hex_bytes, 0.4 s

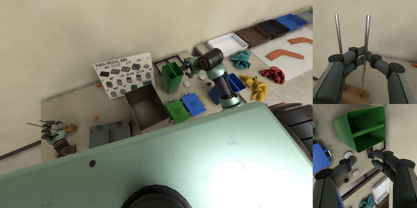R 190 511 478, -15 82 55, -22 -57 79, 32, tips 0 -25 146, 12 24 147, -12 24 146. L -634 617 156, -68 2 73, 73 0 68, 0, tips 0 7 144, 12 -3 145, -12 -5 145. Base. Camera 814, 0 91 42, 100 0 0

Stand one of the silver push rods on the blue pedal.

800800800800800800BF48008008008008008008008008007FB7F875C7FC82C802DF18008B780D800727807800748804800800800
